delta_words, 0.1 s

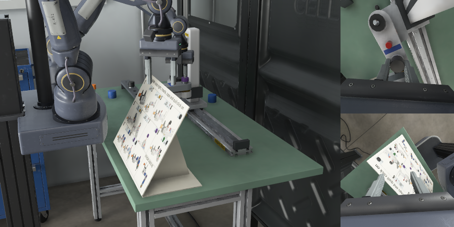R -32 333 1188, -1 100 0, -97 -1 23, 60. L 31 475 1697, 0 100 2, 98 0 -19, 30. Base. Camera 664, -1 34 94, 100 2 0

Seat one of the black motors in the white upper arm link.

R right 0 L down 5 tipaway 0 close 11 B500500500
